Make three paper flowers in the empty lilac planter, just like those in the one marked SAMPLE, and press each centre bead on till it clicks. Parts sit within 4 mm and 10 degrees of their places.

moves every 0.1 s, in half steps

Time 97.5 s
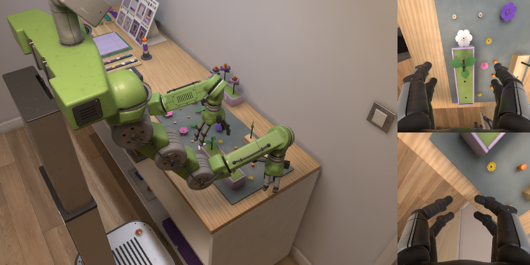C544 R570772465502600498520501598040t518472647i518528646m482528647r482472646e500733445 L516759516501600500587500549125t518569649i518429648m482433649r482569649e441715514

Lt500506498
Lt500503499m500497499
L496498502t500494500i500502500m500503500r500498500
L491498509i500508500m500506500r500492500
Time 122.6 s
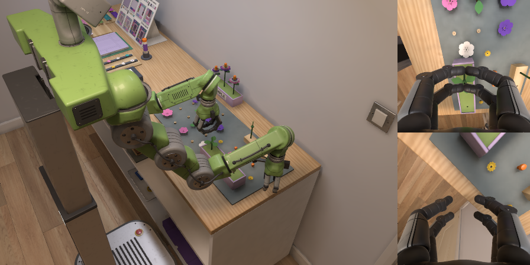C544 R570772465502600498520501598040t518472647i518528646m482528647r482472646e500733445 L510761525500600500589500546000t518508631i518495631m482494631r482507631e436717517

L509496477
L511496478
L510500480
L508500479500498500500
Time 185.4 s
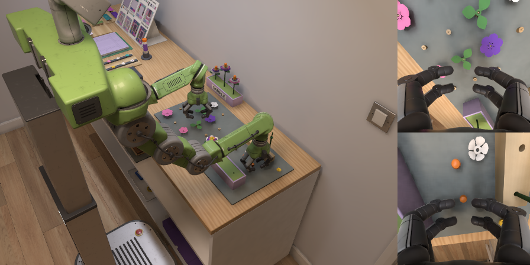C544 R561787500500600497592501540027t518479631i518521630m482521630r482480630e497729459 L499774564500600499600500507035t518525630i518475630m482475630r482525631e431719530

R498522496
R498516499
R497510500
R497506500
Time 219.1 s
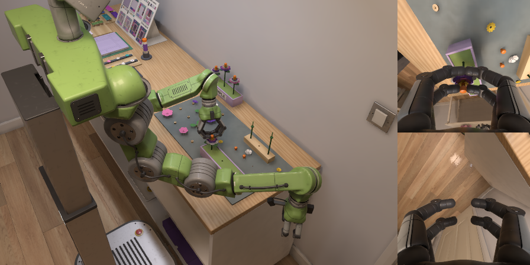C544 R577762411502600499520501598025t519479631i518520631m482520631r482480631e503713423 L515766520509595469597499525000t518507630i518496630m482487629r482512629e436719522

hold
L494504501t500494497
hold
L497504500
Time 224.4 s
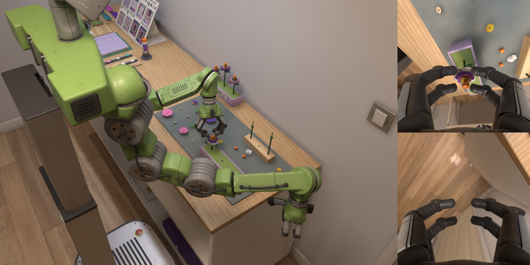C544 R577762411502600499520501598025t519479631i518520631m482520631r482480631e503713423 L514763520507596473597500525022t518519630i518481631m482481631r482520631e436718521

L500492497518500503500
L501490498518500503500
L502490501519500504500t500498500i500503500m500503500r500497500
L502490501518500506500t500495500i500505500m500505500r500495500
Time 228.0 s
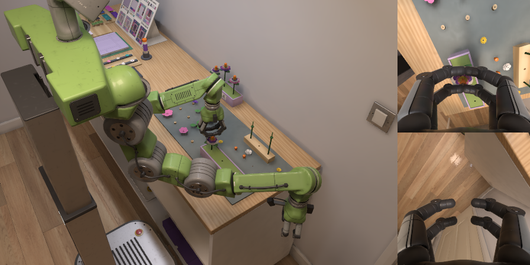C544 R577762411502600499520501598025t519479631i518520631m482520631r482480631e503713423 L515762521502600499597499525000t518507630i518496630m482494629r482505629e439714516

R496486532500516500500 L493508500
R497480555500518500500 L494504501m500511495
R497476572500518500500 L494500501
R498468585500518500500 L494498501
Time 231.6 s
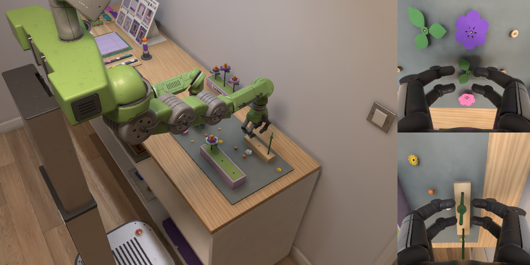C544 R563772537501600498583501555026t519479631i518521631m482520631r482480631e509695485 L497787570500600499556499417029t518522630i518477630m482477630r482523631e430718531

hold
hold
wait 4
R496496492 L500498497
hold
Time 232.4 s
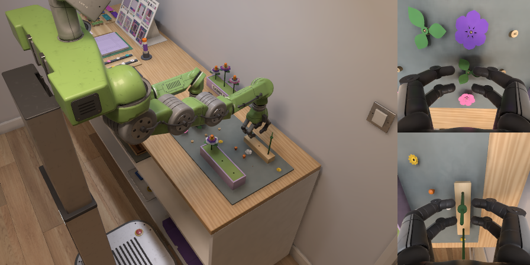C544 R563772537501600498583501555026t519479631i518521631m482520631r482480631e509696484 L497787570500600499556499417029t518522630i518477630m482477630r482523631e430718531

hold
hold
R495498496t500502500i500498500m500499500r500501500 L498502499
Rt500502499i500497499m500497499r500503499 L498508499
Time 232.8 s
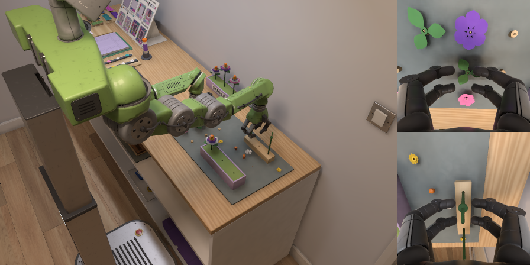C544 R563772537501600498583501555024t519480631i518520631m482520631r482480631e508697484 L497787570500600499556499417029t518522630i518477630m482477630r482523631e430718531

Rt500502500i500498500m500498500r500502500 L497512498
R495498494t500502499i500497499m500497499r500503499 L497514498
Rt500506497i500491496m500491496r500509496 L497516498
Rt500503500i500496500m500497500r500504500 L498518499
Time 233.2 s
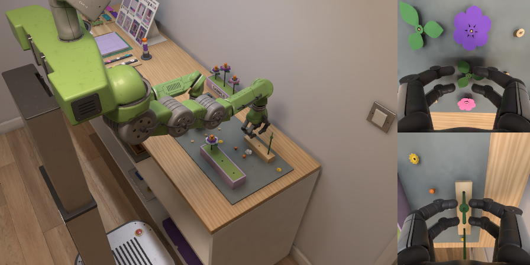C544 R562772536501600498583501555014t519485629i518514629m482514628r482486628e508698483 L497791569500600499556499417029t518522630i518477630m482477630r482523631e430719531

R496498495t500501500i500497499m500497499r500503499 L498514499
R496498495t500504498i500492497m500493497r500507497 L498510499
Rt500499501i500500501m500501501r500499501 L498504499
Rt500502499i500496499m500496499r500504499
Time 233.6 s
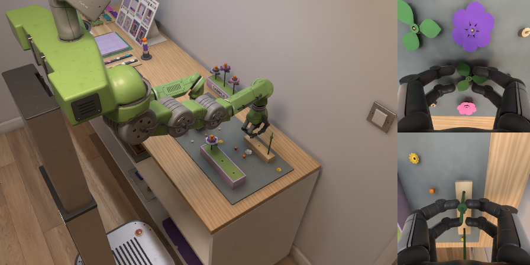C544 R562773536501600498583501555009t519486629i518511628m482511628r482489628e508698483 L497793569500600499556499417029t518522630i518477630m482477630r482523631e431720531

Rt500499502i500505503m500505503r500495503
hold
Rm500504502
hold
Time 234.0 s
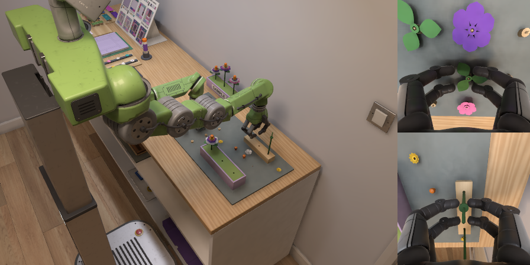C544 R562773536501600498583501555012t519486630i518514631m482514630r482486630e508698483 L497793569500600499556499417029t518522630i518477630m482477630r482523631e430720531

hold
hold
hold
hold
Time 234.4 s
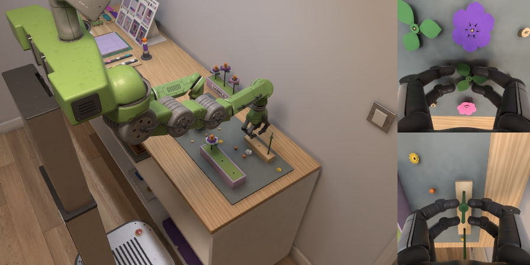C544 R562773536501600498583501555013t519486630i518514631m482514630r482485630e508698483 L497793569500600499556499417029t518522630i518477630m482477630r482523631e430720531

hold
hold
Rt500501500i500499500
Rt500506500i500495500m500495500r500505500
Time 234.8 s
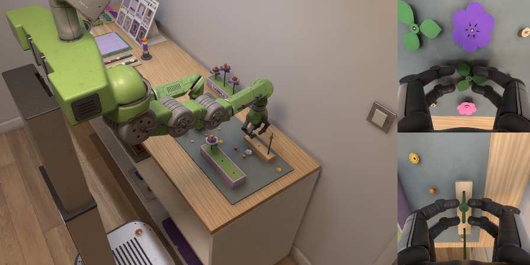C544 R562773536501600498583501555012t519486630i518514631m482514630r482485630e508698483 L497793569500600499556499417029t518522630i518477630m482477630r482523631e430720531

hold
Ri500495500m500495500
Rt500503500i500495500m500495500r500505500
Rt500498500i500500499m500495500r500505500
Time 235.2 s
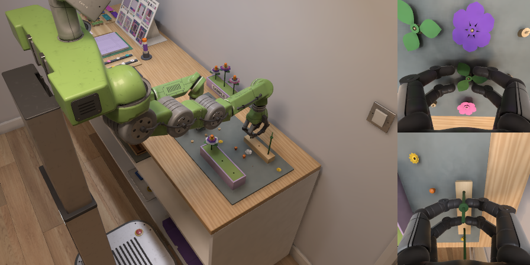C544 R562773536501600498583501555003t519491631i518510631m482508631r482492630e508698483 L497793569500600499556499417029t518522630i518477630m482477630r482523631e430720531

Ri500501499m500495500r500505500
Rt500501499i500497498m500499499r500501499
Rt500504498i500493497m500496497r500503497
Ri500494498m500498497r500502497
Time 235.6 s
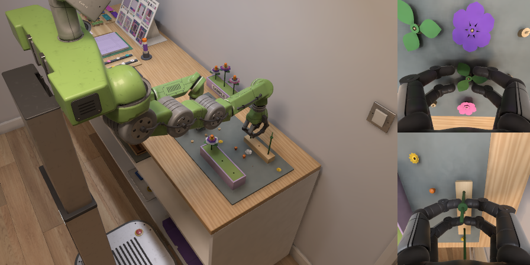C544 R562773536500600498583501555002t519491630i518508630m482506630r482493630e508698483 L497793569500600499556499417029t518522630i518477630m482477630r482523631e430720531

Rt500503499
Rm500498499r500502499 Lt500498500r500499500
Lt500494500i500505500m500505500r500495500
hold
Lm500505500r500495500
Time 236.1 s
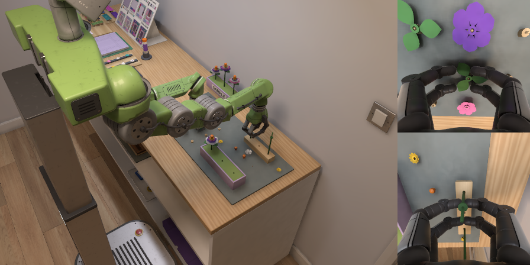C544 R562773536501600498583501555002t519491631i518508630m482506630r482493629e508698483 L497793569500600499556499417021t518517630i518481630m482481631r482519631e430720531

Rt500503498r500503499 Li500505500m500505500r500495500
Rm500497498 Lt500499500i500505500m500505500r500495500
Lt500503500i500500501m500501500r500499500
Lt500501499i500501498m500502498r500498498
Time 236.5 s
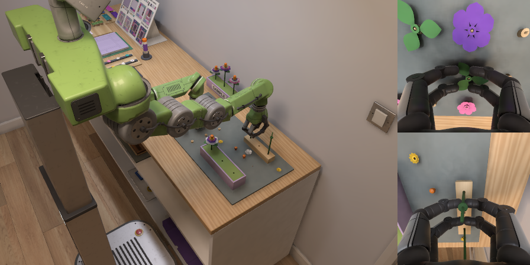C544 R562773536501600498583501555002t519491630i518508630m482506630r482493630e508698483 L497793569500600499556499417016t518517630i518484631m482484631r482516631e430720531

Li500501499
Ri500495497 Lt500498500i500503499m500504499r500496499
Rr500503498 Lm500504499
hold
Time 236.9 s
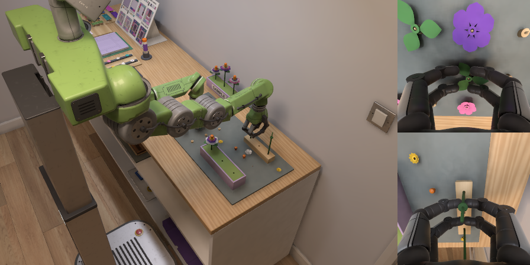C544 R562773536501600498583501555001t519491630i518508630m482506630r482493630e508698483 L497793570500600499556499417016t518517630i518485630m482484631r482514630e431720531

R495494496m500496498
R497488498 L498500499
R497482498 Lr500498499
R497476498 L498498499
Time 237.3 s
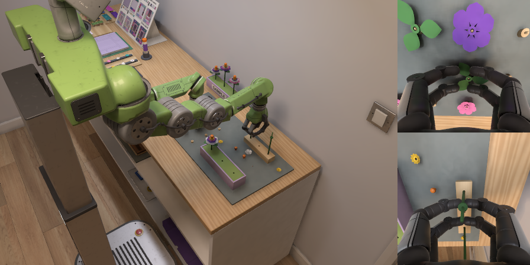C544 R562771536501600498583501555001t519491630i518508630m482506629r482493629e508699483 L497793570500600499556499417015t518517630i518486630m482485631r482514630e431720532

R495472496
R495468496 Lt500498499i500503499m500504498r500497499
R495468496
R496468495
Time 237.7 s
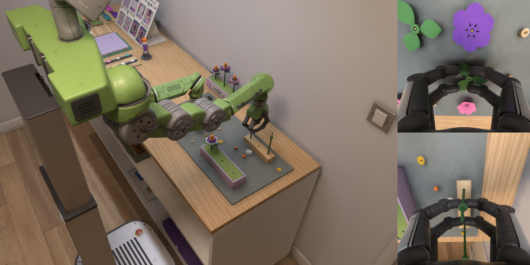C544 R562765536501600498583500555001t519491630i518508630m482506629r482493629e507701482 L497793570500600499556499417014t518516630i518486630m482485631r482514630e431720532

R494464491 L498498499t500498500
R493456485
R486462468
R477476446 L498496499
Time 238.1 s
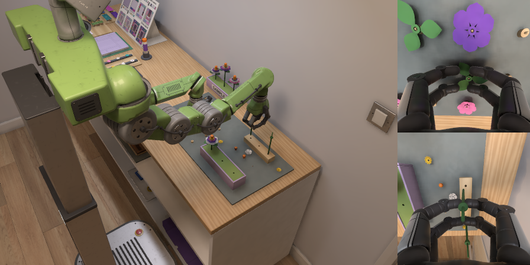C544 R561757534501600498583500555001t519491630i518508630m482506629r482493629e506704480 L497792570500600499556499417014t518516630i518486630m482485630r482514631e431720532

R471492432
R472496430
R472496430
R472498430
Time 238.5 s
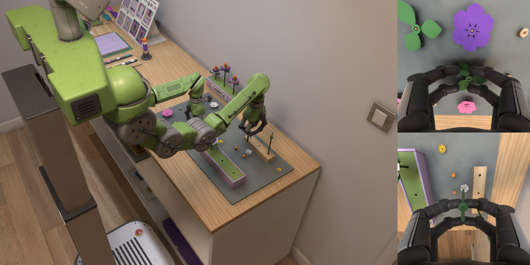C544 R556756520501600499583500555001t519491630i518508630m482506629r482493629e500716471 L497792570500600499556499417014t518516630i518486630m482485630r482514631e431719532

R469498430
R469498430
R469498430
R469498430 L500496497
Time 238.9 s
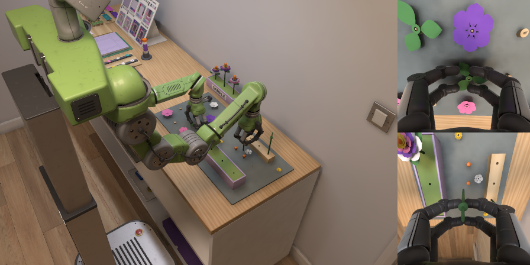C544 R550756506501600499583500555001t519491630i518508630m482506629r482493629e493722461 L497792570500600499556499417014t518516630i518486630m482485630r482514631e431719532

R471496432
R471496432 L498498499
R471496432 Lt500498499m500504499r500496498
R471496432
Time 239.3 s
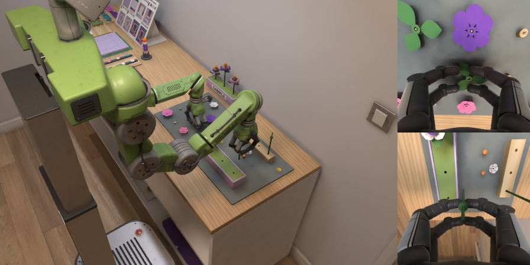C544 R544755492501600499583500555001t519491630i518508630m482506629r482493629e485723452 L497792569500600499556499417014t518516630i518486630m482485631r482514631e431719532

R471498437
R474504441
R480512456 L498498499
R489522477
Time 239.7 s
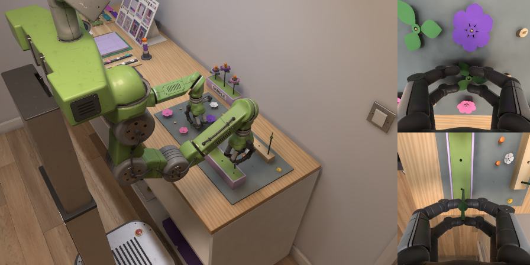C544 R539755481501600499583500555001t519491630i518508630m482506629r482493629e478723445 L497792569500600499556499417014t518515630i518486630m482485631r482514631e431719532

R496520492
hold
R498502499
hold
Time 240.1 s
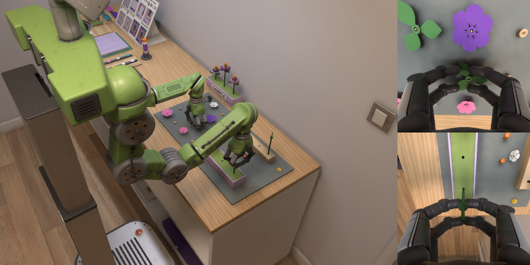C544 R539758480500600498583501555001t519491630i518508630m482506629r482493629e477725445 L497792569500600499556499417014t518515630i518486630m482485631r482514631e431719532

hold
hold
hold
L498498499
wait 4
R499498502
R499500502
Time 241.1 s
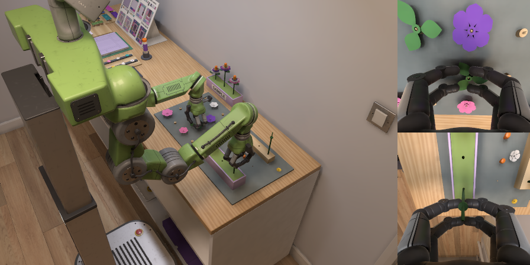C544 R539758480501600498583501555001t519491630i518508630m482506629r482493629e477725445 L497792569500600499556499417014t518515630i518486630m482485631r482514631e431719532

Re494458495
hold
R498498499
hold
R498502499
R497506498
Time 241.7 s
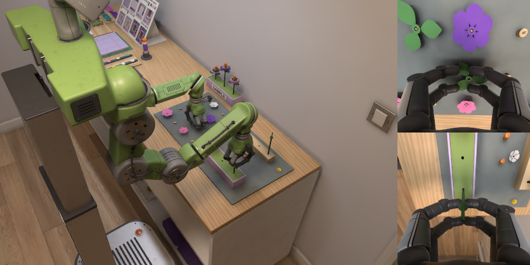C544 R539759481501600498583501555001t519491630i518508630m482506629r482493629e477725445 L497792569500600499556499417014t518515630i518486630m482485631r482514631e431719532

R497508498
hold
hold
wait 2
R497498500
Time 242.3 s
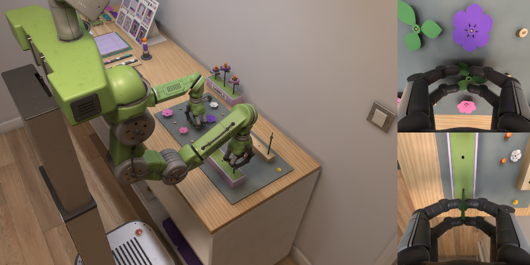C544 R539760480501600498583501555001t519491630i518508630m482506629r482493629e477726445 L497792569500600499556499417014t518515630i518486630m482485631r482514631e431719532

Re500492503
R497500500
R497502500
R497506500
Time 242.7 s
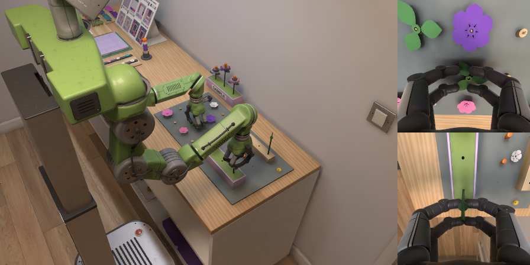C544 R538760481500600498583501555001t519491630i518508630m482506629r482493629e477725445 L497792569500600499556499417014t518515630i518486630m482485631r482514631e431719532

R498506499
R498506499
R498504499
hold
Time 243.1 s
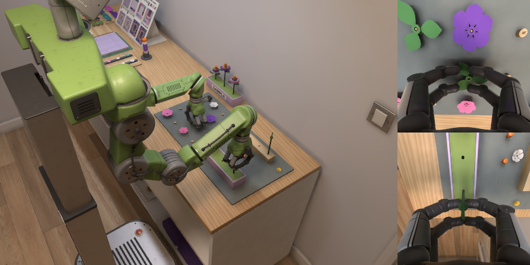C544 R538762481500600498583501555001t519491630i518508630m482506629r482493629e477726445 L497792569500600499556499417014t518515630i518486630m482485631r482514631e431719532

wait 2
R498502499
R500506497
R501508496
R499508494e501498498
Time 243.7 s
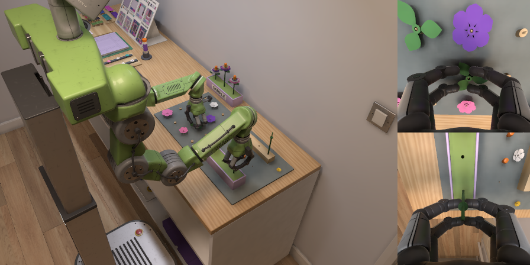C544 R539763480500600498583501555001t519491630i518508630m482506629r482493629e477727444 L497792569500600499556499417014t518515630i518486630m482485631r482514631e431719532

R499510494
R499514494
R501514496
R500512497
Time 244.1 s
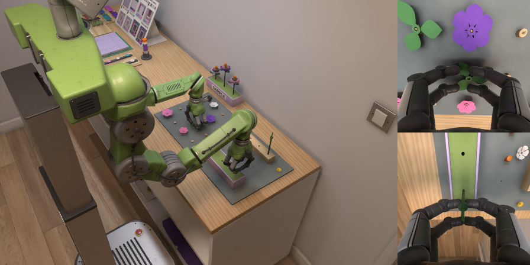C544 R539766480500600498583501555001t519491630i518508630m482506629r482493629e476728444 L497792569500600499556499417014t518515630i518486630m482485631r482514631e431718532

R498512499
R498510499
R498506499
R498502499
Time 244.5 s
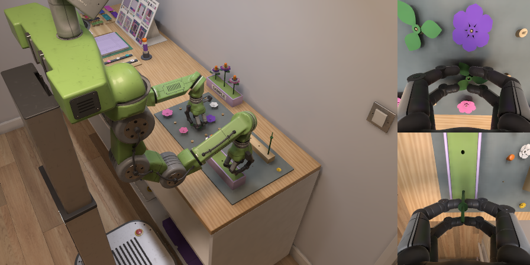C544 R539768480500600498583501555001t519491630i518508630m482506629r482493629e476729444 L497792569500600499556499417014t518515630i518486630m482485631r482514631e431718532

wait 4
Ri500496499m500497499r500503499
Rt500501500i500499500m500499500r500501500
Rt500499500i500501500m500501500r500499500
R498498499t500498500i500501500r500499500
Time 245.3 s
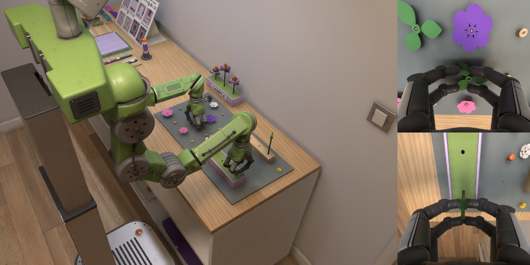C544 R539768480500600498583501555002t519491630i518509630m482507630r482492630e476729444 L497792569500600499556499417014t518515630i518486630m482485631r482514631e431718532

Rt500497500i500503500m500503500r500497500
Rt500497500i500504500m500504500r500496500
Rt500493500i500507500m500509500r500492500
Rt500492500i500509500m500511500r500490500
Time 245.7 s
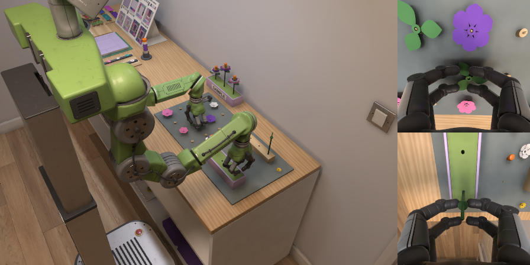C544 R539768480500600498583501555013t519485630i518514630m482513630r482487630e476729444 L497792569500600499556499417014t518515630i518486630m482485631r482514631e431718532

Rr500492501
Rm500505501
hold
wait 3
R503498492 L498496499
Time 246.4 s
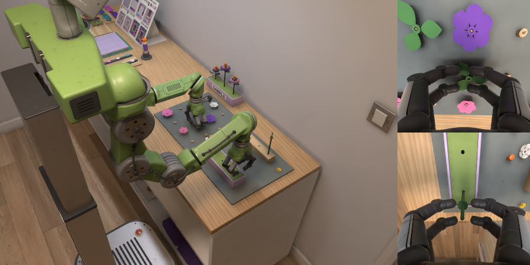C544 R539768480501600498583501555024t519480630i518520630m482520631r482481631e476729444 L497792569500600499556499417014t518515630i518486630m482485631r482514631e431718532

R508498486 L498492499
R514498473 L498488499
R520498465 L497484498
R524498460500498500500 L497476498
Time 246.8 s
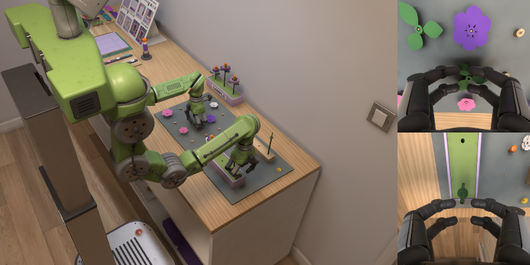C544 R542768475500600498583501555024t519480630i518520630m482520631r482481631e477729443 L497790569500600499556499417014t518515630i518486630m482485631r482514631e431718531

R524496460500494500500 L498468499
R529492450498484499500 L501456496
R537490435498476499500 L504446491
R543488420500470500500 L512438477
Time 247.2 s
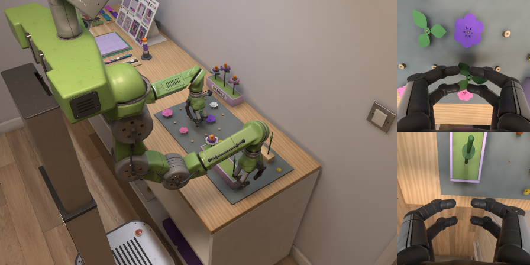C544 R549767464501600498577501563024t519480630i518520630m482520631r482481631e480727440 L498781568500600499556499417014t518515630i518486630m482485631r482514631e430715531

R547488411500470500500 L516438465
R551490406498470499500 L520440455
R553492403498470499500 L520442453
R551490403498470499500 L520442453
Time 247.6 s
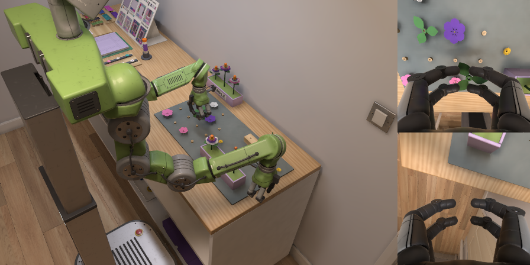C544 R560765445501600498562501579024t519480630i518520630m482520631r482481631e487723436 L502769560500600500556499417014t518515630i518486630m482485631r482514631e432711528

R548490404498470499500 L518444451
R547490405498470499500 L519446450
R547492405498470499500 L522450449
R545490411500470497500 L526458444
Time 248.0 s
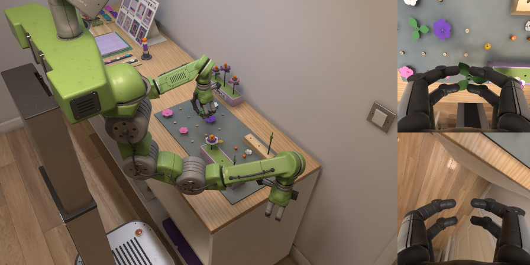C544 R570764425501600499543501590024t519480630i518520630m482520631r482480631e496719429 L506758550500600500556500417014t518515630i518486630m482485631r482514631e434706525

R539492419500470497500 L526466440499498502500
R529492437498470499500 L525476434
R519494454498472499500 L525482434
R508494476498482499500 L525486432
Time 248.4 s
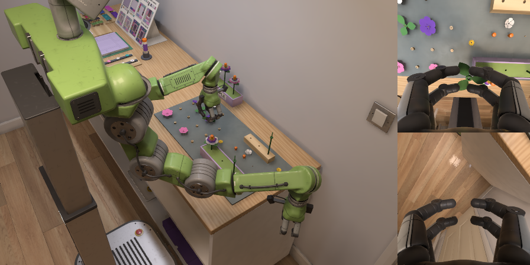C544 R577763411501600499523501597024t519480630i518520630m482520631r482480631e503714423 L512753537499600500557500418014t518515630i518486630m482485631r482514631e439704521

L525486432
L523490430
L525490429
L527492428
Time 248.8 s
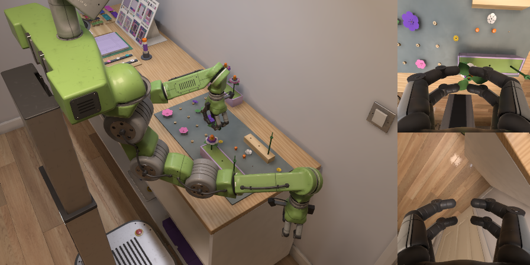C544 R578762410502600499521501598024t519480630i518520630m482520631r482480631e503714423 L518751522499600500557500418014t518515630i518486630m482485631r482514631e443702516

L530492428
L532496429
L531498431500498497500
R497498500 L531500431
